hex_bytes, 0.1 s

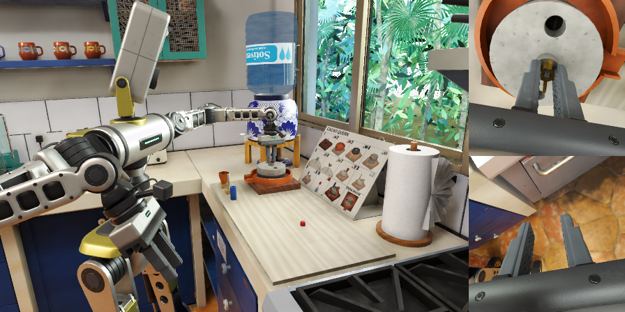R -123 335 483, 50 87 -3, -5 0 -100, 31. L 153 397 1356, 0 100 0, -96 0 -28, 15. Base. Camera 531, -1 27 96, 100 4 0

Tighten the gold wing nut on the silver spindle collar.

800800800800800800B8F8008008008007FF83CFE6800800800
